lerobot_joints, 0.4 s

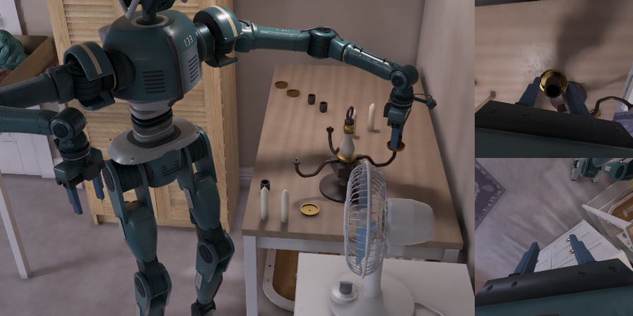R joints 79 95 -74 130 -88 89 -161, 316 -376 1082, 9 2 -100, -29 96 -1, 60. L joints 69 62 -71 58 82 -85 -158, 500 537 976, 0 0 -100, 46 -89 0, 50. Torso joints 488. Base. Camera 1464 -779 1940, -68 50 -54, 61 79 -3
{"right_j1.pos": 78.6, "right_j2.pos": 94.9, "right_j3.pos": -73.5, "right_j4.pos": 130.5, "right_j5.pos": -87.9, "right_j6.pos": 88.7, "right_j7.pos": -161.1, "right_grip.pos": 55, "left_j1.pos": 69.3, "left_j2.pos": 62.0, "left_j3.pos": -71.3, "left_j4.pos": 58.5, "left_j5.pos": 82.0, "left_j6.pos": -85.3, "left_j7.pos": -157.7, "left_grip.pos": 46, "t1.pos": 488.1, "forward.pos": 0.0, "left.pos": 0.0, "turn_left.pos": 0.0}

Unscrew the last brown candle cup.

{"right_j1.pos": 78.6, "right_j2.pos": 94.9, "right_j3.pos": -73.5, "right_j4.pos": 130.5, "right_j5.pos": -87.9, "right_j6.pos": 88.7, "right_j7.pos": -161.1, "right_grip.pos": 55, "left_j1.pos": 69.2, "left_j2.pos": 62.1, "left_j3.pos": -71.3, "left_j4.pos": 58.5, "left_j5.pos": 82.0, "left_j6.pos": -85.3, "left_j7.pos": -157.8, "left_grip.pos": 38, "t1.pos": 488.1, "forward.pos": 0.0, "left.pos": 0.0, "turn_left.pos": 0.0}
